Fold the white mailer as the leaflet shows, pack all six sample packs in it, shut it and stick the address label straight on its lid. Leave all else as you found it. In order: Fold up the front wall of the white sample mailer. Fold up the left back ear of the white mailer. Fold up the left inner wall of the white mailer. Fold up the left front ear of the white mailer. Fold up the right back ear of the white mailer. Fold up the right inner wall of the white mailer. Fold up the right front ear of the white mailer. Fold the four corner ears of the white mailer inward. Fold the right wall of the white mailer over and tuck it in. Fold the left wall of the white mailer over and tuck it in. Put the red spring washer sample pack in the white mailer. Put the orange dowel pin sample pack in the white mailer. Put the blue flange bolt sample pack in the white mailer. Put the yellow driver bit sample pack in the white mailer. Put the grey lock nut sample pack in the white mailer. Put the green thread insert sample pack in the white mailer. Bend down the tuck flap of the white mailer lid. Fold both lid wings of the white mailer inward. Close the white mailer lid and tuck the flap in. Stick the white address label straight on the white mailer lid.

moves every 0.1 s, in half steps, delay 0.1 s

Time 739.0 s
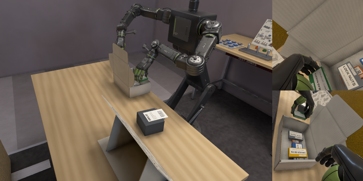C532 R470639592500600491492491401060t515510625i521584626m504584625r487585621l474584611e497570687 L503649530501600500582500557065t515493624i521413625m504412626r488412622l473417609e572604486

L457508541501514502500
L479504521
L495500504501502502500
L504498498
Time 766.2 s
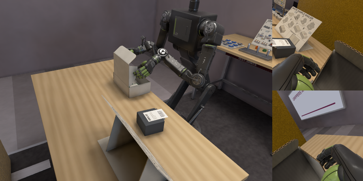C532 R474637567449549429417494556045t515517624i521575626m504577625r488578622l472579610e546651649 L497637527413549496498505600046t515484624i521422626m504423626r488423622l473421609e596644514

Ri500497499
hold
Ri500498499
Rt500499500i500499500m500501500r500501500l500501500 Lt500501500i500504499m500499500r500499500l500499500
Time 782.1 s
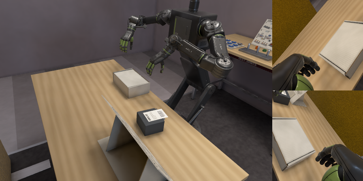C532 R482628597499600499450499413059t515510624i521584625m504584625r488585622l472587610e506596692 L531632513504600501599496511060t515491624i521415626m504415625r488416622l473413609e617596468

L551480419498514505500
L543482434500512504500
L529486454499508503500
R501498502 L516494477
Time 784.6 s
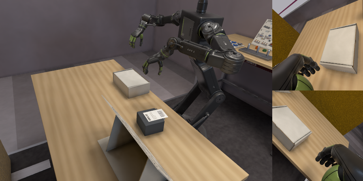C532 R500628622499600500425499434059t515510624i521584625m504584625r488585622l472587610e551596705 L523628507500600500595500468060t515491624i521415626m504415625r488416622l473413609e607585452

hold
hold
hold
hold
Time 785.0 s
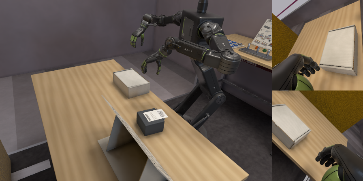C532 R501628624499600500424499435059t515510624i521584625m504584625r488585622l472587610e556596705 L521628508500600500594500466060t515491624i521415626m504415625r488416622l473413609e603585450

hold
L506500493501500502500t500499500m500501500r500501500
L520508462504496514500t500488500i500511500m500512500r500512500l500511500
L536516431506492528500
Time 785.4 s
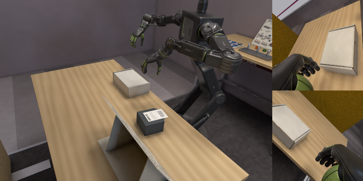C532 R501628624499600500424499435059t515510624i521584625m504584625r488585622l472587610e556596705 L522629507498600501594502466059t515490624i521416626m504416625r488416622l473414609e604584450

L549518414508492536500t500489500i500511500m500511500r500510499l500510499
L550518411508492536500t501496499i500503499m500501499l500505500
L541516422508494532500t502483496i500509498m500505499
L534516434506494528500t500497499i500504499m500501500l500501500
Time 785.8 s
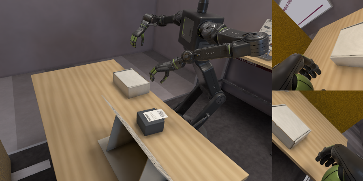C532 R501628624499600500424499435059t515510624i521584625m504584625r488585622l472587610e556596705 L532633487471596506592529473031t516474623i521429625m504428625r488429621l473427609e631560454

L533516437507494525500t499503501i500500501m500500501
L536518433508494527500t499507502i500497501m500500501
L542522428507494530500
L544524423506492532500m500501500e538526516
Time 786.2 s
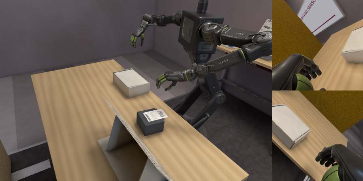C532 R501628624499600500424499435059t515510624i521584625m504584625r488585622l472587610e556596705 L538637472452587509585549479032t515476624i521429625m504430626r488429621l473427609e644566459

L547526415509492533500e519518507
L545526411509492533500
L541524417507492534500
L535520431506494528500
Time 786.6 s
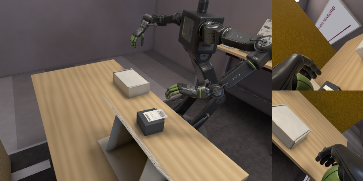C532 R501628624499600500424499435059t515510624i521584625m504584625r488585622l472587610e556596705 L547642454431572511571570487032t515476624i521429625m504430625r488429621l473427609e645571459

L525512449505496520500
L513506474503498512500
L504500494500498504500
hold
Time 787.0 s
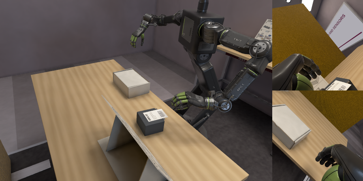C532 R501628624499600500424499435059t515510624i521584625m504584625r488585622l472587610e556596705 L550644446424564511563577491032t515476624i521429625m504430625r488429621l473427609e641573457

hold
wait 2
L499498503
L497498503
hold
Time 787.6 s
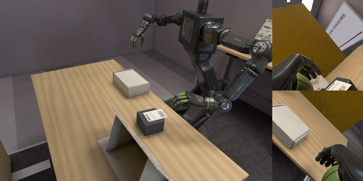C532 R501628624499600500424499435059t515510624i521584625m504584625r488585622l472587610e556596705 L550644447424564511564577491032t515476624i521429625m504430625r488429621l473427609e642573457

hold
hold
L497528503501502506500e450508477
L495556502501502513500e394520460
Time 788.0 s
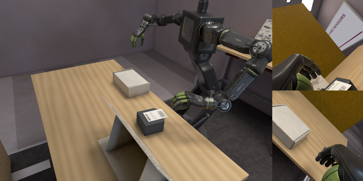C532 R501628624499600500424499435059t515510624i521584625m504584625r488585622l472587610e556596705 L549646447423563512562578491032t515476624i521429625m504430625r488429621l473427609e638574455

L492570501500502515500
L487566501500500515500e372554479
L472554506501500511500e404556493
L457538511501500506500e444550502
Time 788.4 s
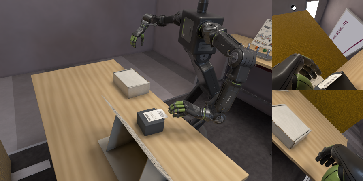C532 R501628624499600500424499435059t515510624i521584625m504584625r488585622l472587610e556596705 L546660447417554514554584491032t515476624i521429625m504430625r488429621l473427609e613584450

L452516511e470528503
L460504509e490512502
L478498505
L495498504
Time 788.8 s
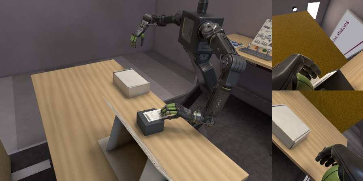C532 R501628624499600500424499435059t515510624i521584625m504584625r488585622l472587610e556596705 L537662449416553514552585492032t515476624i521429625m504430625r488429621l473427609e609588451

hold
hold
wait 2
Lt500495500i500505500m500505500r500504500l500505500
hold
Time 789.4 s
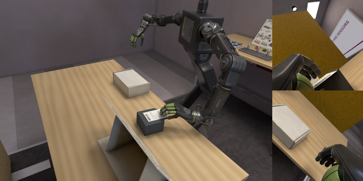C532 R501628624499600500424499435059t515510624i521584625m504584625r488585622l472587610e556596705 L537662449416553514553585492030t515475624i521430625m504431625r488430621l472428609e609587451

Lt500495500i500505500m500505500r500504500l500505500
Lt500496500i500505500m500506500r500504500l500505500
Lt500496500i500505500m500505500r500504500l500505500
Lt500496500i500505500m500506500r500504500l500505500
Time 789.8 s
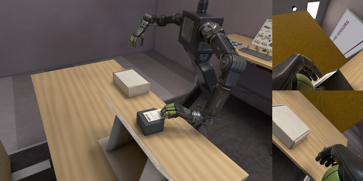C532 R501628624499600500424499435059t515510624i521584625m504584625r488585622l472587610e556596705 L537662449416553514553585492016t515469624i521437626m504439626r488435621l472435609e609587451

Lt500496500i500505500m500506500r500504500l500505500
Lt500496500i500505500m500506500r500504500l500505500
Lt500496500i500506500m500506500r500504500l500505500
Lt500496500i500506500m500506500r500504500l500505500
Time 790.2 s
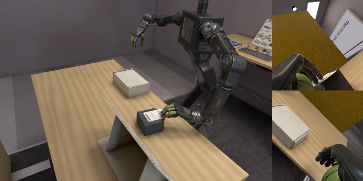C532 R501628624499600500424499435059t515510624i521584625m504584625r488585622l472587610e556596705 L537662449416553514553585492005t515465624i521444626m504445626r488440621l472442609e609587451

Lt500495500i500506500m500501500r500504500l500505500
Lt500498499i500502499m500502498r500509500l500507500
Lt500494498i500503498m500503498r500510500
Lt501490496i499505497m501506497
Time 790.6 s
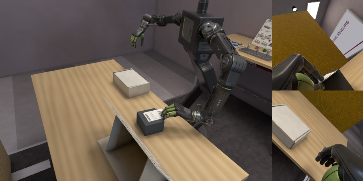C532 R501628624499600500424499435059t515510624i521584625m504584625r488585622l472587610e556596705 L537662449416553514552585492002t515463624i521446626m504446626r488449622l472449609e609587451

Li499506497
L501500502t501491497i499507497r500502499
Lm500505498r500503499l500501500
hold
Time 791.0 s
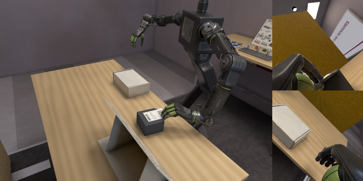C532 R501628624499600500424499435059t515510624i521584625m504584625r488585622l472587610e556596705 L537662449416553513552585491000t515460623i521446625m504447625r487451622l472451609e609587451

hold
L500492500t501494498i500505498m500504498
L496480500t501495499i500505499
L492468497t501496499m500503499
L488458497m500500501
